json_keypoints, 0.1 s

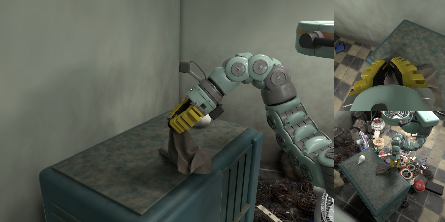R 541 -389 160, 71 -24 -66, -32 -95 0, 4. Camera 867 180 427, -44 -83 -34, -88 47 0
{"arm": {"points": [456.2, -360.4, 239.4, 545.2, -377.6, 159.8, 537.6, -400.2, 159.8]}}

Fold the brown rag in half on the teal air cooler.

{"arm": {"points": [478.4, -361.1, 229.3, 564.5, -374.4, 145.7, 556.9, -398.8, 145.7]}}
